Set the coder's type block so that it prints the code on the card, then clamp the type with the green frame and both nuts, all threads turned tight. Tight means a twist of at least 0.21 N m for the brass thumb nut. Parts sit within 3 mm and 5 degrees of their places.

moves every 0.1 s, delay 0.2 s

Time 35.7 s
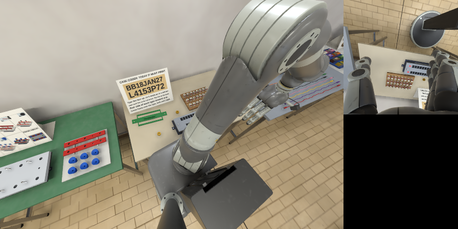C558 R622635343500600500414500449152t500408676i530590678m500590678r470590678e541525304

hold
Ri500503499r500503499
Ri500513494r500513494
Ri500520490r500520490
Ri500528483r500528483
Ri500522485r500522485
Ri500512491r500512491
Ri500506495r500506495
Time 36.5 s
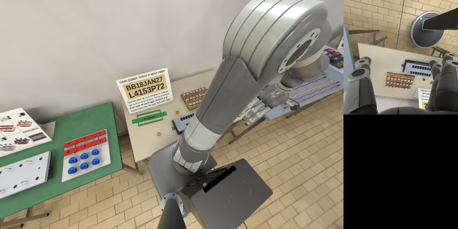C558 R622635343500600500414500449152t500407676i530615665m500590678r470615665e541525304

Ri500503497r500503497
hold
Ri500502498r500502498 B500500494
Ri500504496r500504496 B500500480
B500500462
R501500499 B500500449
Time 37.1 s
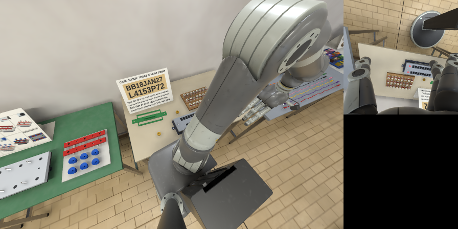C558 R622635343500600500414500449152t500407676i530622660m500590678r470622660e541525304

B500500442
B500500443
B500500451
B500500465
B500500483
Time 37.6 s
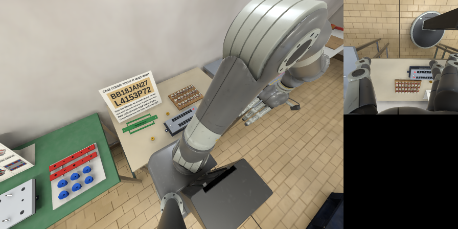C558 R622635343500600500414500449152t500407676i530622660m500590678r470622660e541525304

B494500496
R499500501 B484500501
B478500501
B482500501
hold
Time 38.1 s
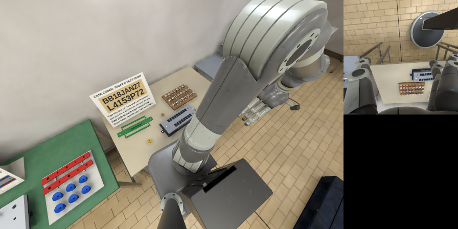C558 R622635343500600500414500449152t500407676i530622660m500590678r470622660e542525301

hold
hold
hold
hold
hold
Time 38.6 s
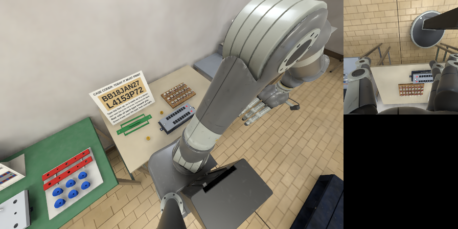C558 R622635343500600500414500449152t500407676i530622660m500590678r470622660e541525303

hold
hold
hold
R493504509500488500500t500507500i500503497m500493500r500503497
R484508519500475500500t500512500m500488500
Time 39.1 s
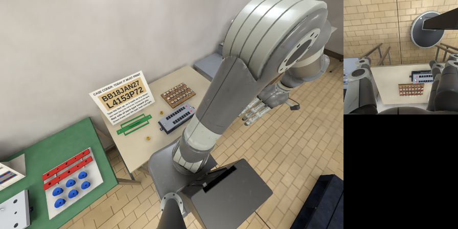C558 R622635343500600500414500449152t500407676i530622660m500590678r470622660e541525304

R477512527500469500500t500511500m500489500
R472515532500467500500t500509499m500490499
R471516534500464500500t500507499m500489499
R471516534500462500500t500507500m500489500
R470516535500460500500t500507500m500488500
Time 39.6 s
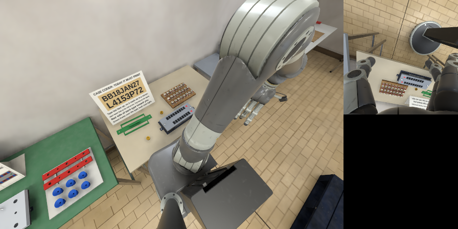C558 R614639353500600500439500420136t500419676i530621660m500578679r470621660e540525306

R470516535500458500500t500507500m500488500
R471515535501456500500t500508500m500488500
R471515534501455501500t500508499m500488500
R471516534500453501500t500508499m500488500e506506513
R471516534500452500500t500509500m500488500
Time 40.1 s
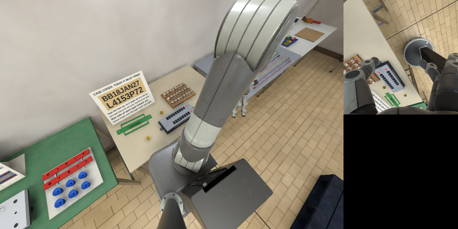C558 R596649374501600499523499403105t500430676i530621660m500558678r470621660e539527312

R471516534501452500500t500509500m500488500
R470516535501452500500t500510500m500488500
R471516535501451500500t500510500m500488500
R471515534500450501500t500510500m500495500
R472515534500451501500t500512500m500495500
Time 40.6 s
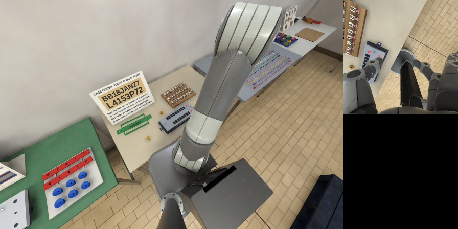C558 R579658393501600499592499461075t500442676i530621660m500541678r470621660e541531322

R471516534501451500500t500512500m500496500e510514520
R471516534501452500500t500512500
R472515534501453500500t500512500
R471516535501453500500t500502499i500503497m500495499r500503497
R471516535501455500500t500509498i500501499m500483496r500501499
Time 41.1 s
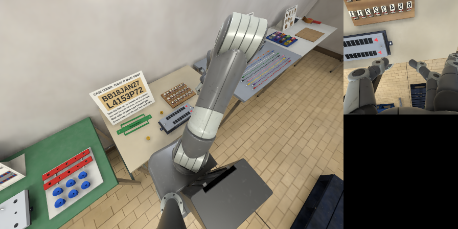C558 R564666410501600499589500546053t500456676i530621660m500532678r470621660e545540334

R471516534501457501500t500502500i500504496m500499500r500504496
R471516533501458501500t500509499i500502498m500492498r500502498
R471517534501460500500t500502501i500505496m500509502r500505496e503528525
R471518534501462500500i500503497r500503497
R473521533501464500500i500505496r500505496
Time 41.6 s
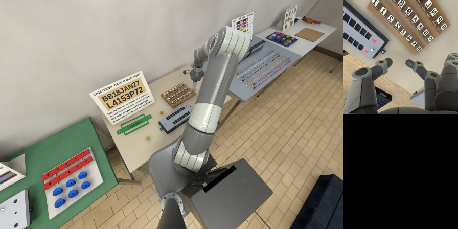C558 R546676431500600500512500599034t500466675i530620661m500523677r470620661e547553349

R474524531501467500500i500505496r500505496
R477529527501473500500
R481532522501479500500i500503497r500503497
R489530514501488500500
R495525505
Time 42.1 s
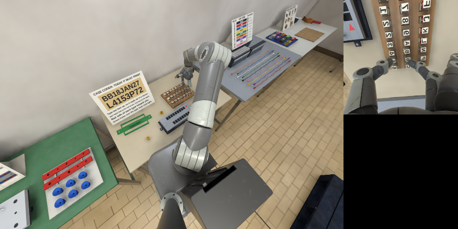C558 R531689449499600500448500586039t500467676i530624658m500530678r470624658e545572364

R499516501
R500507500
R500502500501500500500
hold
hold
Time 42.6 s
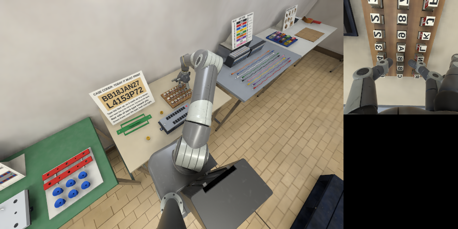C558 R528700453499600500439499580039t500467676i530625657m500530678r470625657e543581369

R500508499500499500500t500504500m500496500
R499515498t500512500m500488500
R499515498500499500500t500512500m500488500
R499510499t500512500m500488500
R500505500t500503499i500499501m500496499r500499501
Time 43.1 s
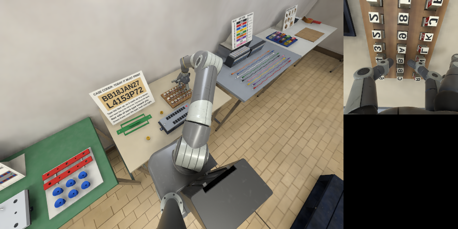C558 R527704452499600501438499579032t500471676i530625657m500526678r470625657e543583369

Rt500505498i500494505m500491497r500494505
Rt500508497i500493506m500486494r500493506
R500499499t500509496i500492506m500486494r500492506
R500494499t500510497i500492506m500486495r500492506
R500488500i500492506m500486495r500492506
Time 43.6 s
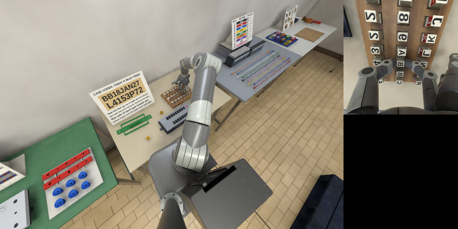C558 R527707452499600501438499578016t500479676i530622659m500518678r470622659e543584370

R500479500i500492505r500492505e503489495
R500471498i500492505r500492505
R500467486i500492505r500492505
R500471471i500492505r500492505
R500481460i500492505r500492505
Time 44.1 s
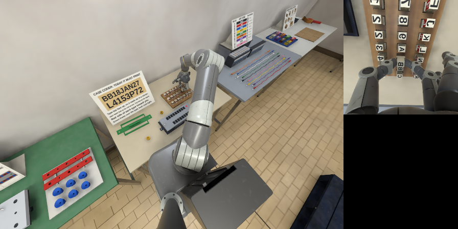C558 R527698452499600501438499578015t500480676i530608669m500518678r470608669e544579367

R500492454i500493504r500493504
R500498452
R500499452499501500500
R500500451e505476477
R500500451
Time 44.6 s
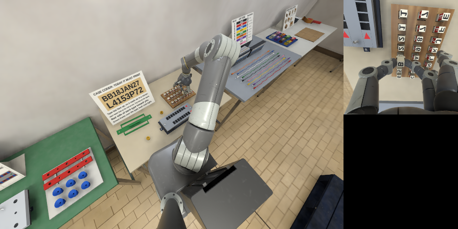C558 R528689430499600502438498578015t500480676i530598675m500518678r470598675e547558354

R501501452
R500504455
R499512467
R500519482
R500517493
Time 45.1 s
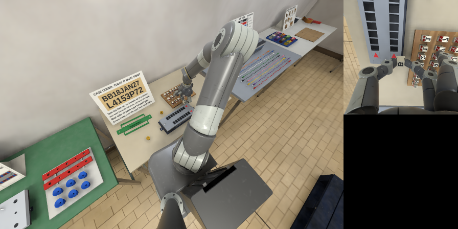C558 R528690403500600502439499579015t500480676i530597676m500518678r470597676e548546341

R500510498
hold
hold
R500500501
hold
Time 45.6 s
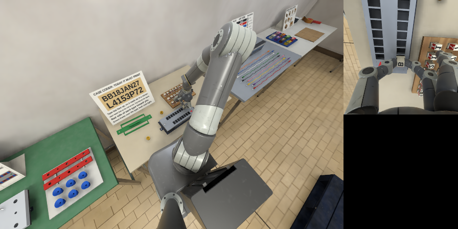C558 R528697398499600501439499579015t500480676i530597676m500518678r470597676e547547343

hold
R500502500
R500504500
R500505500500499500500
R499505500
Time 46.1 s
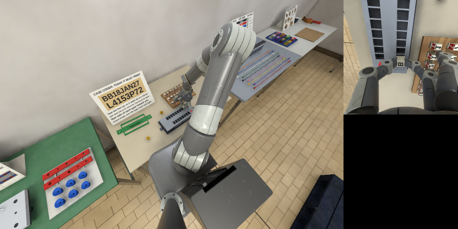C558 R528697398499600501439499579015t500480676i530597676m500518678r470597676e547548344

R499505500
R500504500
R500504500
R500504500
hold
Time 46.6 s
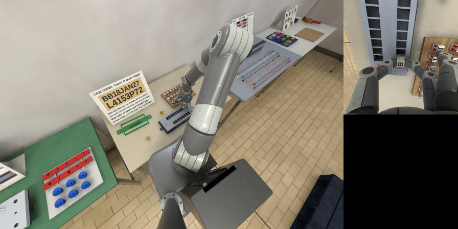C558 R528700398499600501438499578015t500480676i530597676m500518678r470597676e547549345

hold
hold
R500501500t500504498m500492497
Rt500499500m500499500
Rt500498500m500501500
R500499500t500498500m500503500
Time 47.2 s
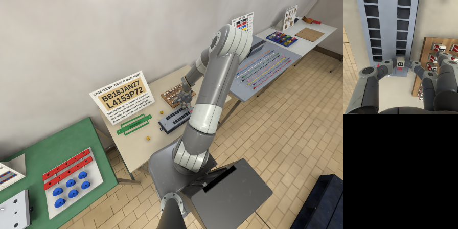C558 R528701398499600501438499578015t500480676i530597676m500518678r470597676e547550346

R500497500t500497500m500504500
R500493500t500492500i500508496m500508500r500508496
R500486503t500490500i500516491m500510500r500516491
R501481510t500492500i500520487r500516490
R503484526i500516488r500512492
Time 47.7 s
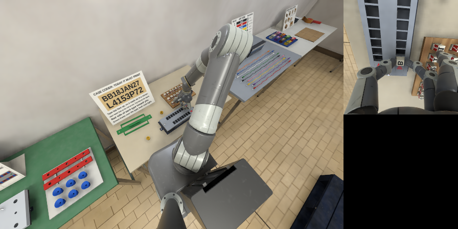C558 R528700398499600501438499578024t500475676i530598675m500523678r470598675e547549345

R505492541i500512490r500509493e507515513
R505498548i500508493r500510492e507522519
R505500548i500505496r500505495e504524521
R505500546r500505496
R505500547i500501499r500504496
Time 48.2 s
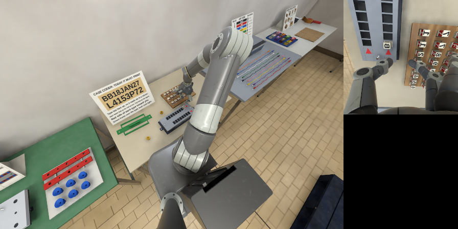C558 R530693415499600500438499578040t500467676i530622659m500530678r470618663e549553348

R506500547
R505501547
R505504546501501500500
R504508544
R504514535
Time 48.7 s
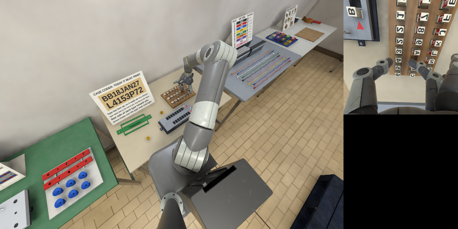C558 R532693441499600500438500578040t500467676i530624657m500531678r470624657e548569361

R503517523
R501513511
R500508503
R500504500
hold
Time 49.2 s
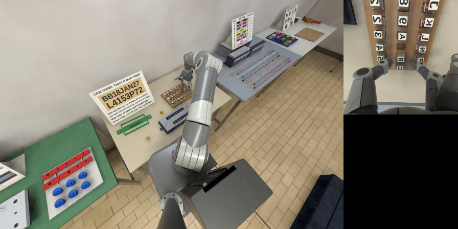C558 R534700457499600500439500579040t500467676i530624657m500531678r470624657e544586370

hold
hold
R500507500t500509500m500491500
R501513499t500512500m500488500
R501514499t500512500m500488500
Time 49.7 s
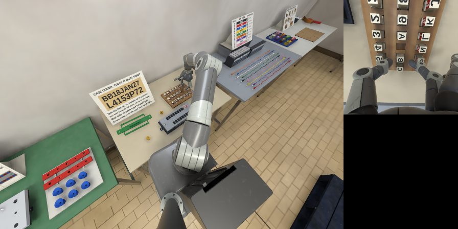C558 R534701458499600501439499579040t500467676i530624657m500531678r470624657e544586370

R500509500t500502499m500498499
R500505500t500504499i500498502m500493498r500498502
Rt500507498i500494505m500488496r500494505
R500500500t500510497i500493506m500484495r500493506
R500499500t500510497i500492506m500487495r500492506
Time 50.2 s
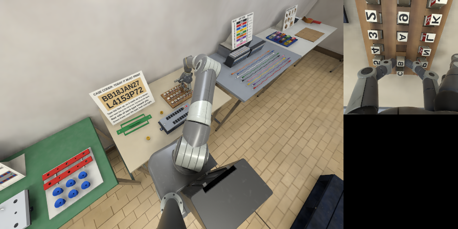C558 R534707458499600500439499579019t500477675i530624657m500520678r470624657e544590371

R500495500i500492506m500487495r500492506
R500488500i500492506r500492506
R500478500i500492505r500492505
R499471497i500492505r500492505e503482493
R497468486i500492505r500492505
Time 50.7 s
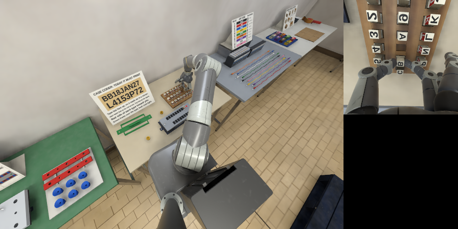C558 R534704458499600501439499579015t500479675i530613666m500517677r470613666e544588371

R496471473i500492505r500492505
R494480462i500492504r500492504
R492492455i500494503r500493503
R491498453i500495502r500495502
R491499453i500496502r500496502
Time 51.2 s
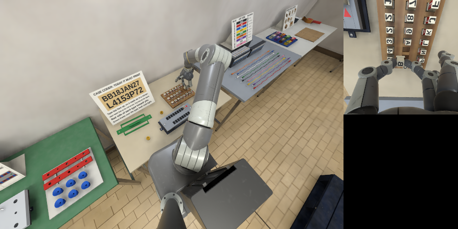C558 R533690449499600501438499579015t500479675i530602673m500517677r470602673e547570362

R491499453
R492500453e501476478
R491500453e500478479
R492500453e497479479
R491501453e495480480
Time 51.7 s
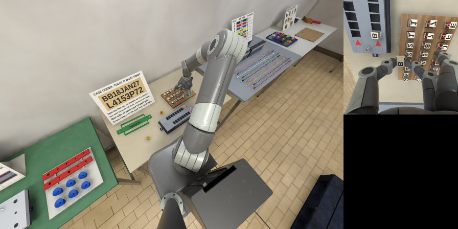C558 R528689420499600502439498579015t500479675i530595676m500517677r470594676e548553349

R491505456e495484484
R494512468e496494495
R498518482e498504505
R499516493e500507508
R500510499
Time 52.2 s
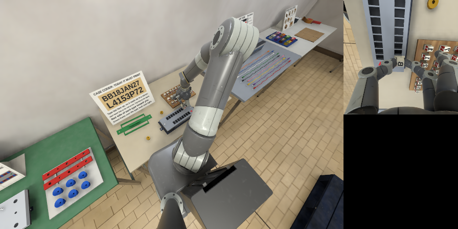C558 R524692397499600501439498579015t500479675i530595676m500517677r470594677e546544340

hold
hold
R500500500
hold
hold
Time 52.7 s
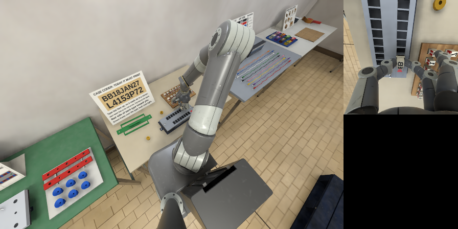C558 R524697395499600501439499579015t500479675i530595676m500517677r470594677e545546343

R500502501
R499504501500499500500
R499505501
R500504500
R500504500
R500505500
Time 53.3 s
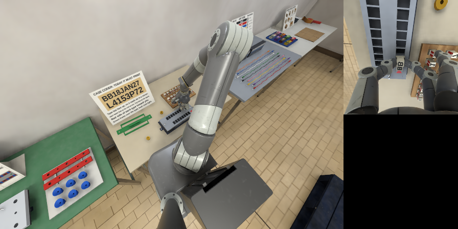C558 R523698395499600500438499578015t500479675i530595676m500517677r470594677e545547344

R500505500
R500504500
hold
hold
hold
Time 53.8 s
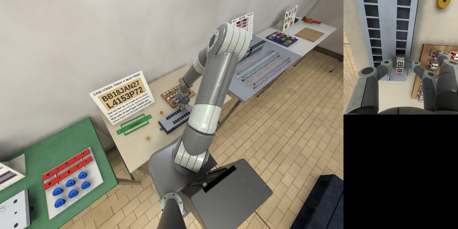C558 R524701395499600500438499578015t500479675i530595676m500517677r470594677e545549345

R500500500t500505499m500493498
R500501500t500499500m500499500
Rt500498500m500501500
R500499500t500497500m500503500
R500497500t500497500m500504500
R499493500t500492500i500509496m500509500r500509496
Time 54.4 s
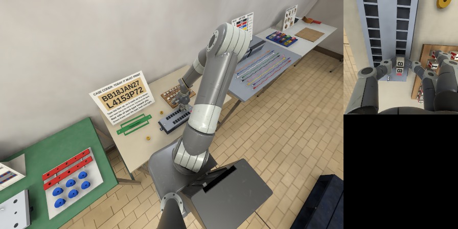C558 R524701395499600501438499578018t500477676i530595676m500518678r470594677e545549346

R497486503t500492500i500517491m500510500r500519490
R492481507i500522486r500519489
R481485518t500496500i500519487r500515490
R470492529i500513490r500512491
R465501533i500508494m500501500r500510492
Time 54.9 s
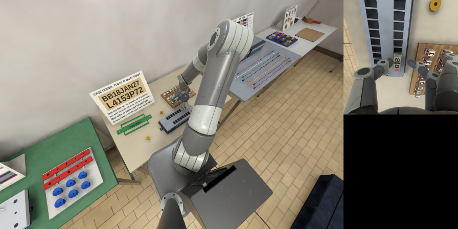C558 R521694398499600501438499578037t500469676i530613666m500529678r470612667e544546343

R467507531i500503497r500507494
R476513523i500503497
R485517515r500503497e493518517
R493515507e498512511
R498509502e499506505
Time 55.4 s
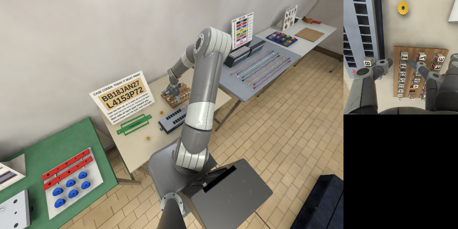C558 R505697413499600500438500578040t500467676i530624658m500530678r470622659e536554353

Re500502501
R501501500
R501500500
hold
R500501500t500505500m500496500r500503497
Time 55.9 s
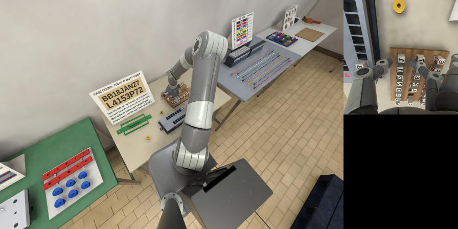C558 R503701414499600500438499578040t500467676i530624657m500530678r470622659e535558356

R499507501t500512500m500488500
R498512502t500512500
R498513501500501500500t500512500m500488500r500503497
R499510500t500503499i500499501m500496499r500503498
Rt500506498i500495505m500491497r500500499
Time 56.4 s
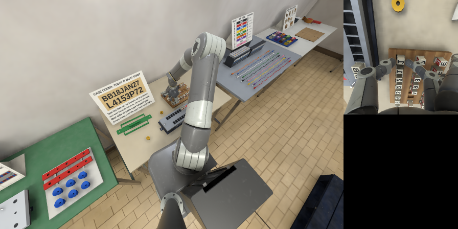C558 R503705414499600500438499579020t500477676i530624657m500520678r470622660e535559358

Rt500509496i500493506m500486494r500495504
Ri500493506r500492506
Rt500510497i500492506m500486495r500492506
R500495500i500492506r500492506
R500490499i500492506r500492505
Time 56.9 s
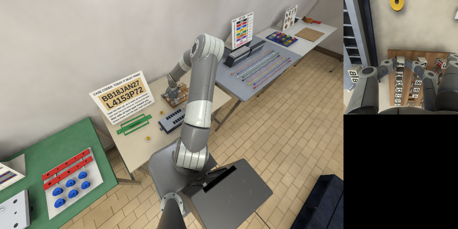C558 R503706414499600501439499579015t500480675i530618663m500518678r470617663e534561359

R500481500i500492505r500492505
R501472499i500493504r500492505
R506468490i500495503r500492505
R513470481i500494503r500492505
R519480472i500494503r500492504
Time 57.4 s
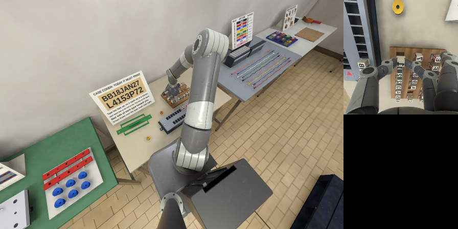C558 R503696414499600501438499579015t500480676i530605671m500518678r470605671e535556355

R524491466
R525499464i500495502e513485479
R523505466i500496502r500497501e512489484
R517513476i500496502e507498495
R509518487e503505505
